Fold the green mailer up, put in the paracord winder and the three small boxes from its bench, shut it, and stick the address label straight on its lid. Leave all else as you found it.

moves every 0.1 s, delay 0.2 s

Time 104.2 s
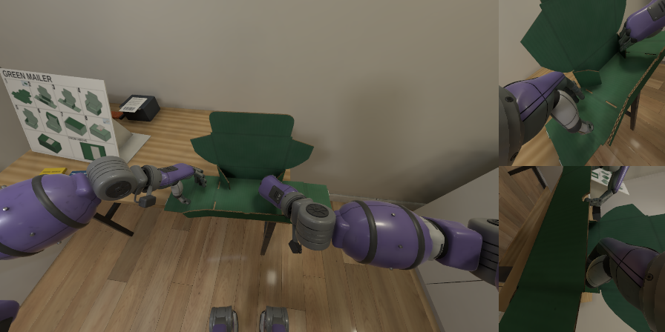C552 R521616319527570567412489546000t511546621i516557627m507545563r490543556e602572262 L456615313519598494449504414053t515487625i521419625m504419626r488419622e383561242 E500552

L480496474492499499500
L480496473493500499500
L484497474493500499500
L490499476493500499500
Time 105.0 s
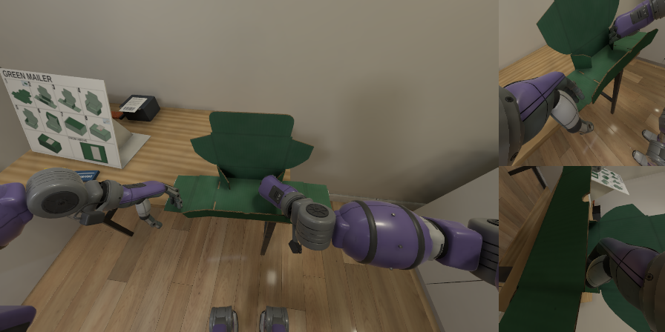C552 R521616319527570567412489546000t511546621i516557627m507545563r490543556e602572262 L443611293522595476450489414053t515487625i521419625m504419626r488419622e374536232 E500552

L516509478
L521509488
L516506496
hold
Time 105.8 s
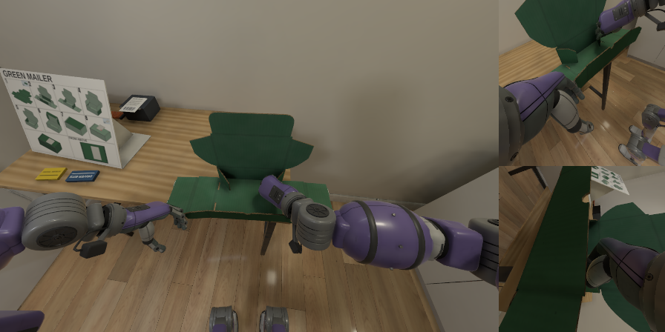C552 R521616319527570567412489546000t511546621i516557627m507545563r490543556e602572262 L449615280523593471451485414052t515487625i521419625m503421625r488419622e374534231 E500552

L507500521502499502500
L505499520502499503500m502497500
L505499521503498504500
L510499523504495505500
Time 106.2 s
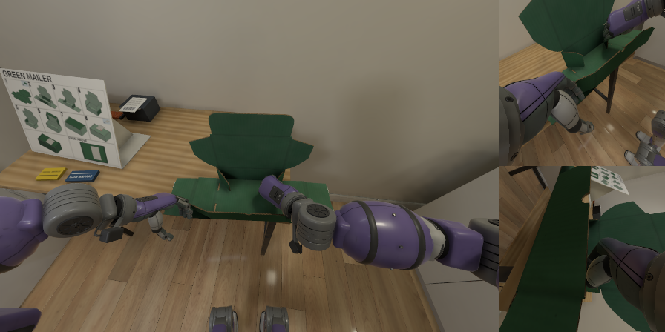C552 R521616319527570567412489546000t511546621i516557627m507545563r490543556e602571262 L452615289523594475455488412053t515487625i521419625m504419625r488419622e376543233 E500552

L517500524505492507500m500501500e515537516
L525499521506490509500i500499500
L530499515506490509500m499502500
L532499507505490509500i500498500m499501500
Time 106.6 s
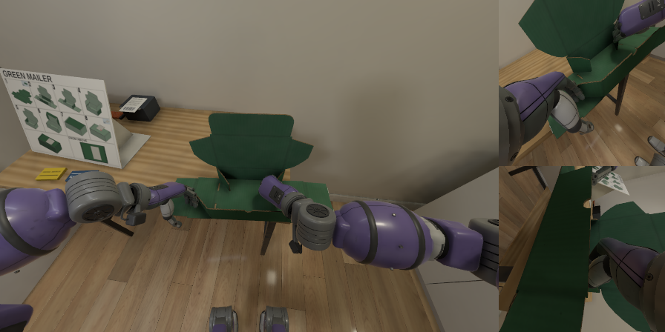C552 R521616319527570567412489546000t511546621i516557627m507545563r490543556e602572262 L456615297518597481462489408053t515487625i521420625m505417625r488419622e380555237 E500552

L531498500505490509500
L528498495505490508500
L525499492504491507500
L521500491503492505500
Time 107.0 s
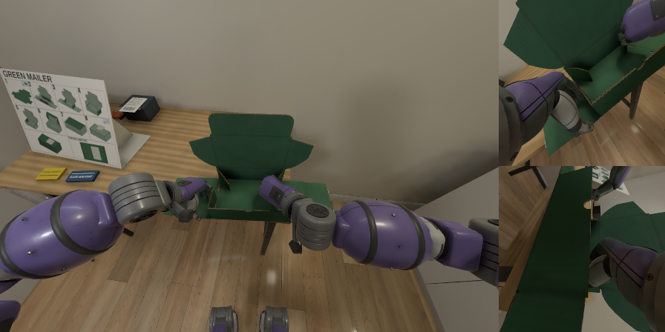C552 R521616319527570567412489546000t511546621i516557627m507545563r490543556e602572262 L467615301507599490477492403053t515487625i521419625m504419625r488419622e392574246 E500552

L516501491503494504500
L509502493
hold
hold
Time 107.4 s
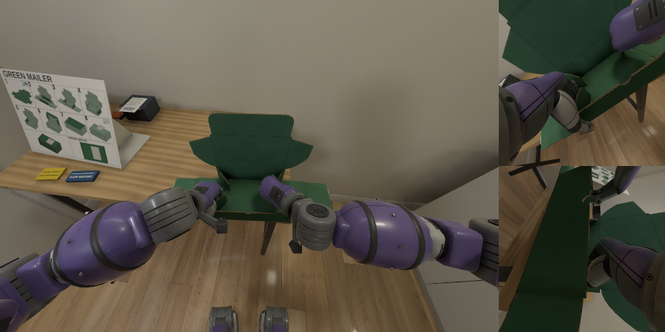C552 R521616319526570567412489546000t511546621i516557627m507545563r490543556e602572262 L476614298501600496490497401054t515487625i521418625m504419625r488419622e404585249 E500552

hold
L505503500500499500500t500499500m500501500r500501500
L509504499501498500500t500495500m500505500r500505500
L511504498501498500500
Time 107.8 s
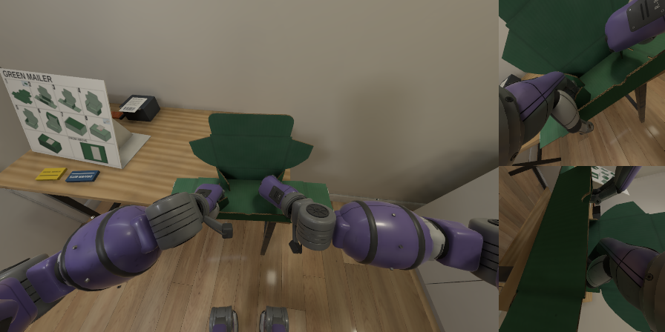C552 R521616319526570567412489546000t511546621i516557627m507545563r490543556e602572262 L477614297500600497490497401054t515487625i521418625m504419625r488419622e406586249 E500552

L509504499501498500500t500495500m500505500r500505500
Lt500496500m500505500r500505500
L502501500t500496500m500505500r500505500
L500500500t500496500m500505500r500505500
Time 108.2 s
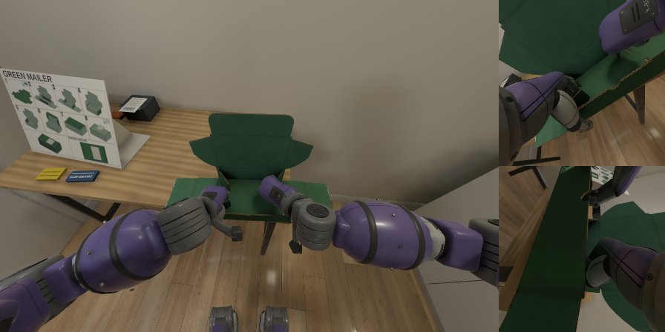C552 R521616319526570567412489546000t511546621i516557627m507545563r490543556e602572262 L481616297500600498493498400047t515483625i521418625m504424625r488424622e410589250 E500552

Lt500496500m500505500r500505500
Lt500496500m500505500r500505500
Lt500495500m500505500r500505500
Lt500495500m500500499r500505500
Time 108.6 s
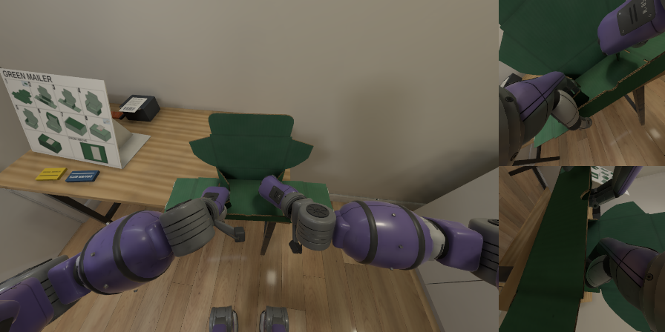C552 R521616319526570567412489546000t511546621i516557627m507545563r490543556e602572262 L481616297500600499493499400039t515478625i521418625m504430625r488430622e410590250 E500552

Lt500495500m500499500r500506500
Lt499495500m500498500r500506500
Lt500498499i500501500m500501500r500494500
Lt500494498i500504500m500503499
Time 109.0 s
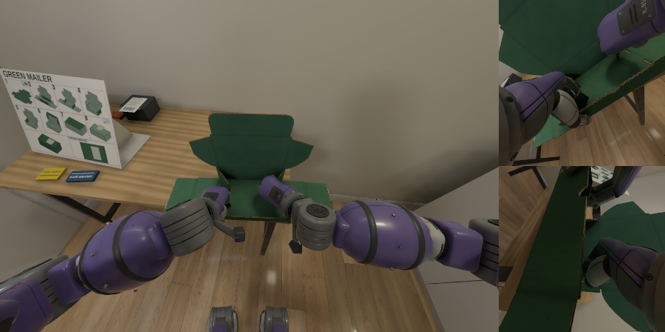C552 R521616319526570567412489546000t511546621i516557627m507545563r490543556e602572262 L481616297500600499493499400033t516473625i521418625m504432625r488437622e410590250 E500552

Lt501490497i500507500m500505499
Lt501484495i500510499m500506498
Lt502483495i500509499
Lm501505498
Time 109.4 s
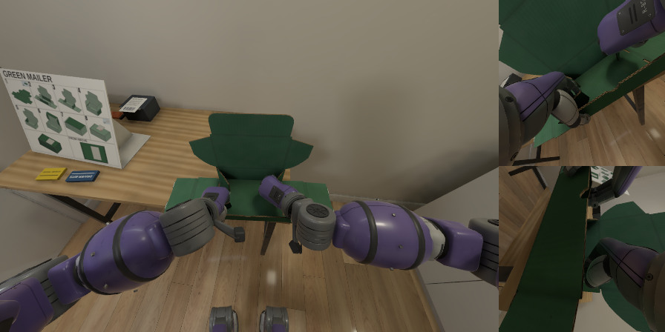C552 R521616319526570567412489546000t511546621i516557627m507545563r490543556e602572262 L481616296500600499493499400027t515469624i521421625m504434625r488431622e410590250 E500552

Lt501489497i500506499m501508498r500503500
Lt501491497i500506499m500509498
Lt501487495i500507499m500508498
Lt501490496i500503500m500505498
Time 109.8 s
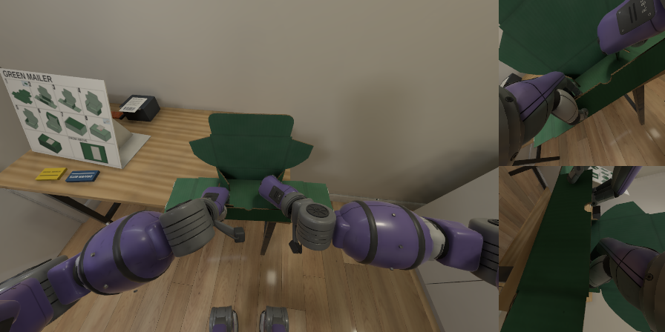C552 R521616319526570567412489546000t511546621i516557627m507545563r490543556e602572262 L481616296500600498493498400009t516459621i521431624m504438624r488432622e410590249 E500552

Lt501492497i500499500
Lt502488495i500502499m500507497
Lt502489495i500501499m500506497
Lt501493497i500499500m500505498
Lt502488495i499502500m501507497
Lt502485493i499504499m501508496
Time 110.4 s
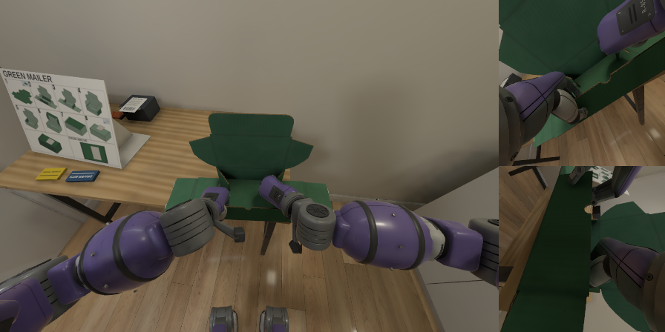C552 R521616319526570567412489546000t511546621i516557627m507545563r490543556e602572262 L481616296500600499493499400005t516457621i521435623m504440624r488434622e410590249 E500552

Lt503481490i500507498m501509495
Lt503477488i500509497m500511495
Lt504475485i500511496m500512494
Lt504475486
Lt504472485i500514495m501516493r500504500
Li500515495m501517493
Lr500504500
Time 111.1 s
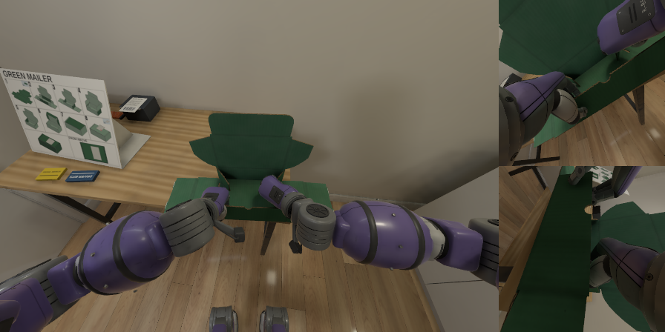C552 R521616319526570567412489546000t511546621i516557627m507545563r490543556e602572262 L481616296500600499493499400002t516456621i521437623m503440624r488434622e410590249 E500552

Lt504471484i499516494m502518492r500503500
L499501501499499500500t503477489i499512496m502513494
L497501505499496500500t501492497i500504499m501504498r500499500e500498504
L493502510498493500500t500500499i501499500m501499500r500498500
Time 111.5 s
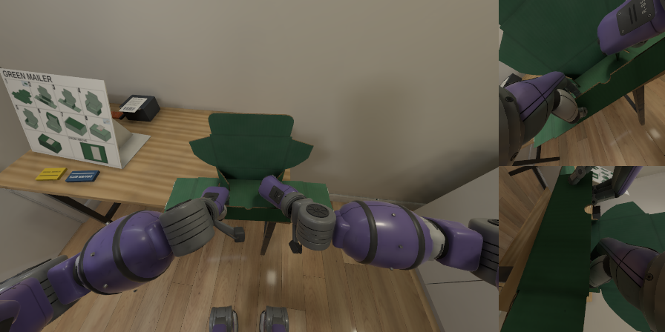C552 R521616319526570567412489546000t511546621i516557627m507545563r490543556e602572262 L481616297500600499493499400002t515456622i520438623m502441625r488439622e410590249 E500552

L487502514498491500500t500500499i501498500m500498500r500497500
Rt510533479i511452469 L483502514499490500500t500501499i500497500m500498499r500497500
L480501511500491497500t499500499i500496500m500497500r500496500
L478500507501494495500t499504500i500493501m500494500r500494500
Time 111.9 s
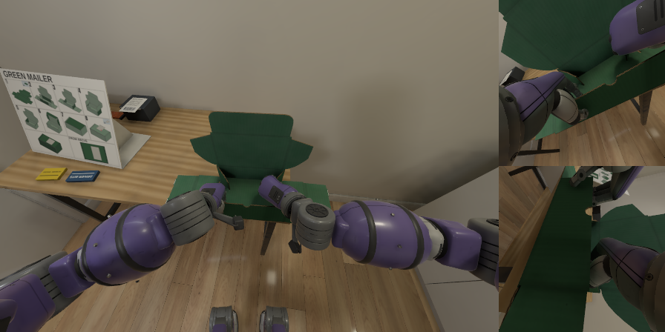C552 R521617319526570567412489546000t511547621i516558627m507545563r490543556e602572262 L478616300501600496502496400008t516461623i521437623m502440625r487437622e410589251 E500552

L479498502502501494500t499515501i500486502m500489501r500491500
L481497499502506494500t499524501i500482502m501484501r500488500
L482496497502509494500t499524500i500485501m501486500r500488500
L484497496502509494500t500511500i500493500m501492500
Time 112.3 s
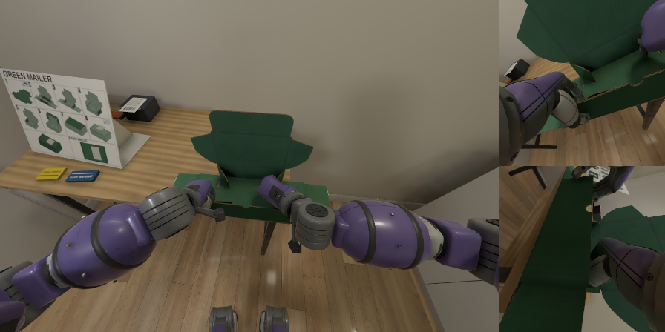C552 R521617319527570567412489546000t511547621i516558627m507545563r490543556e602572262 L470616302508600498506497400030t515473624i521425625m502430625r487428622e403585246 E500552

L490498497502506496500t500502500i500499500m501497500
Li500502500
Li500504500
Li500504500
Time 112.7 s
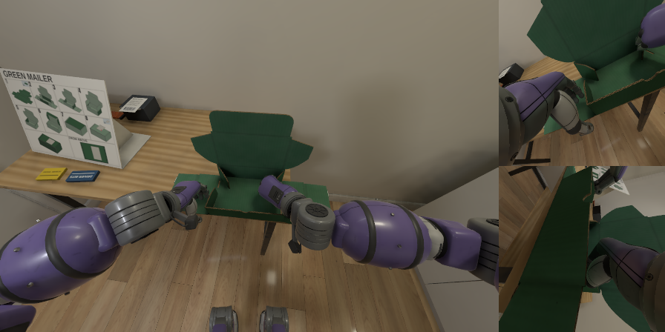C552 R521617319527570567412489546000t511547621i516558627m507545563r490543556e602572262 L465614301514599500496500400056t515489624i521415626m504419625r487418622e391575239 E500552

Lt500501500i500502500m500498500r500499500
L496500500500503501500t500506500i500494500m500493500r500493500
L490498500500509501500t500510500i500490500m500490500r500490500
L486496500500513502500m500492500
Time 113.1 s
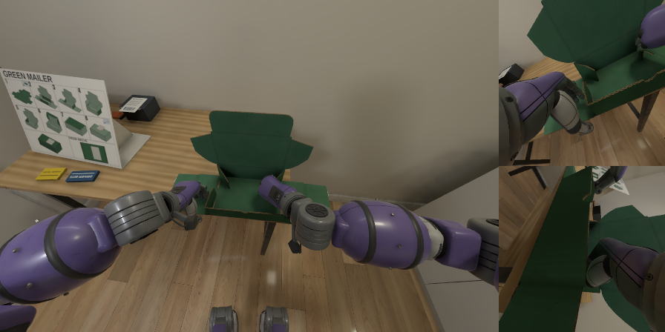C552 R521617319527570567412489546000t511547621i516558627m507545563r490543556e602572262 L465614301514599500495500400055t515488624i521418626m504418625r487418622e391575239 E500552

L485496500500515502500
L485496499501515502500
L485496499501514502500
Rt509532480 L483498499500515502500
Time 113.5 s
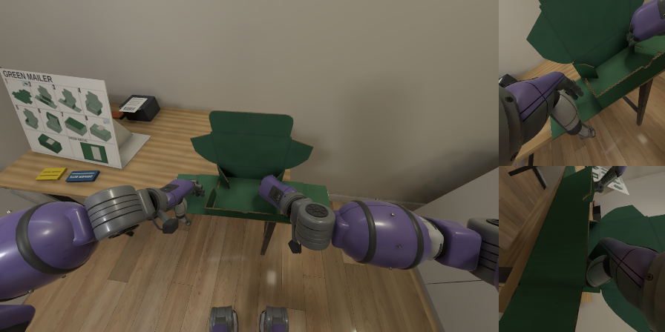C552 R521617319526570567412489546000t511547621i516558627m507545563r490543556e602572262 L459613300511599498477500403074t515498624i521409626m504409625r487408622e385566238 E500552

R501508499 L478499500501517501500
L475500500502518501500
R501507499 L475500500502518501500
R501506500 L476500500501518501500
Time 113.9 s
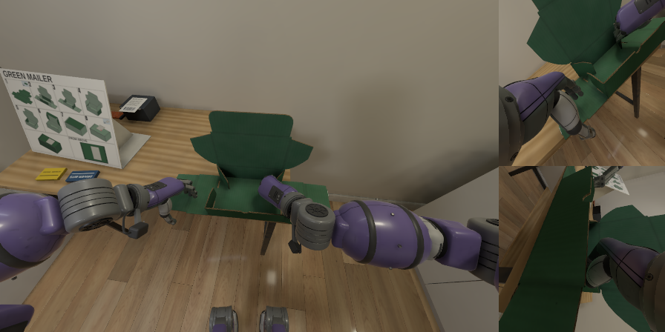C552 R521617319526570566412489546000t511547621i516558627m507545563r490543556e602572262 L451612300508600497455501411074t515498624i521408626m504409625r487408622e378552235 E500552

L476500500501518500500
R501505500 L475500500502518500500
R501504500 L474500500502518501500
L477502499503517499500
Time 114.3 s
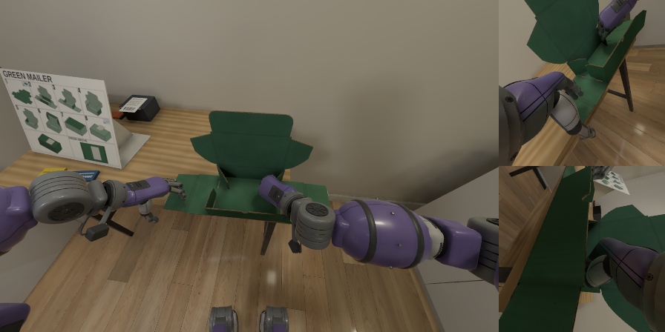C552 R521616319527570566412490546000t512547621i516557627m507545563r490543556e602572262 L441612299506600498434503425074t515498624i521408626m504409625r487408622e375538233 E500552

L480505498504515495500
R500503501 L481507497505513493500
L481507498505513493500
R500502501 L482507498505513493500
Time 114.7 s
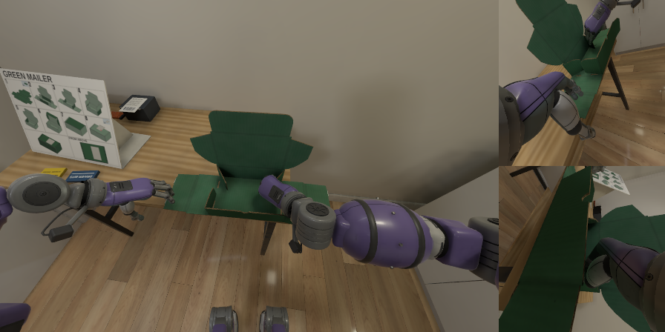C552 R521616319526570566412490546000t512546621i516557627m507545563r490543556e602571262 L432613299510600501419509442074t515498624i521408626m504409625r487408622e374532231 E500552

L482507498506514492500
R500502501 L482507498506514492500
L483507498505513492500
R500502500 L486511495505510491500
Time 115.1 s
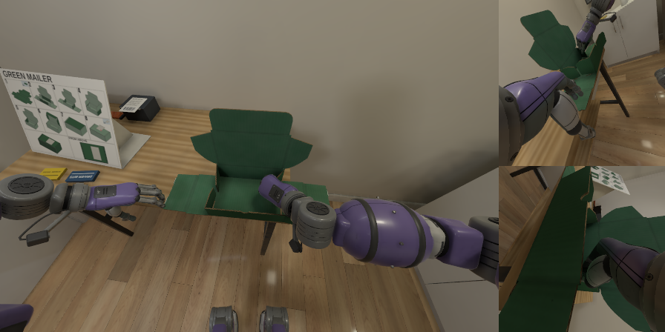C552 R521616319527571566412490546000t512546621i516557627m507545563r490543556e602571262 L424616298521598507411522460074t515498624i521408626m504409625r487408622e374532230 E500552

L490517492505506488500
L493521491505503486500
L494523491504502486500
L494523491504501486500e509538496
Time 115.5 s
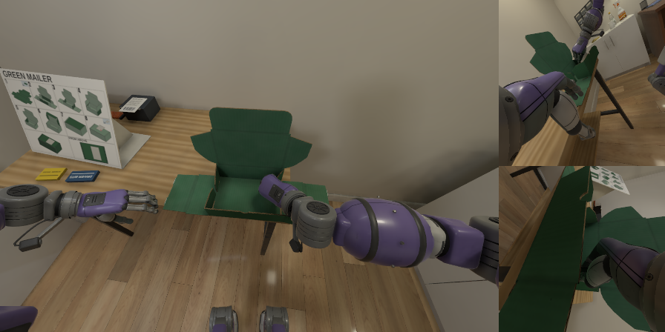C552 R521616319526571566412490546000t512547621i516557627m507545563r490543556e602571262 L419621295537592510412538473074t515498624i521408626m504409625r487408622e375538231 E500552

Rt507533480i511452469 L494524491504501486500
R500503500 L497526492504500486500
L504526498504498486500e520547499
L510527500504497486500
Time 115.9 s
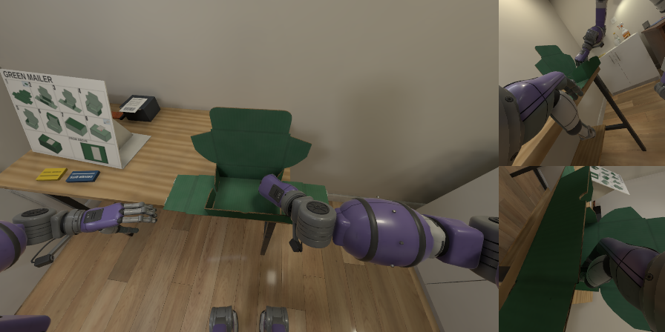C552 R521616319526571566412490546000t512547621i516557627m507545563r490543556e602571262 L418630292555582515421557478074t515498624i521408626m504409625r487408622e378554230 E500552

L512528500504496487500e530548503
L509521501503497490500
L505511500
hold
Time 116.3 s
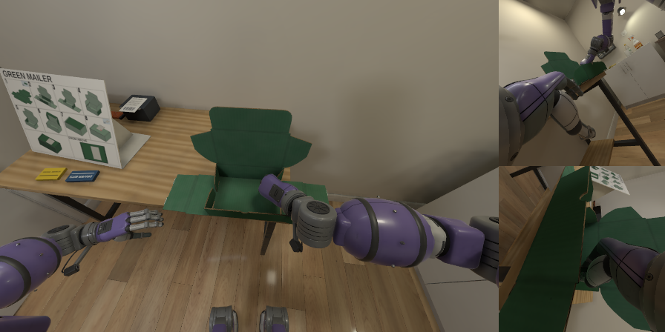C552 R521616319526571566412490546000t512547622i516557627m507545563r490543556e602571262 L422640292569568523435573478074t515498624i521408626m504409625r487408622e388573231 E500552

hold
hold
hold
hold
L500500500
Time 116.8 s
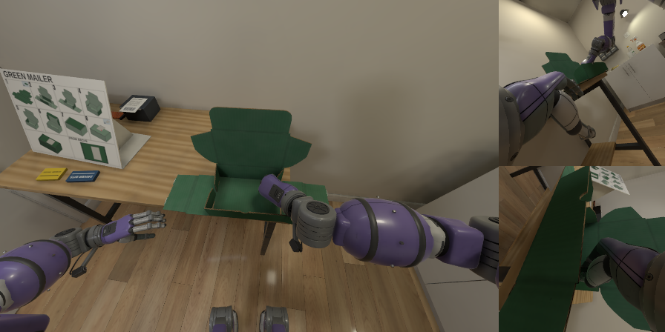C552 R521616319526571566412490546000t511547622i516557627m507545563r490543556e602571262 L423642292571567524437574478074t515498624i521408626m504409625r487408622e391577232 E500552

hold
L500500500
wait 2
R500503497 L504501502500502500500
R500503493 L508501503500503500500e505507503
R500504491 L511501505501505499500
R500504491 L512501505501505499500
R500503494 L514502507500506499500e509510509
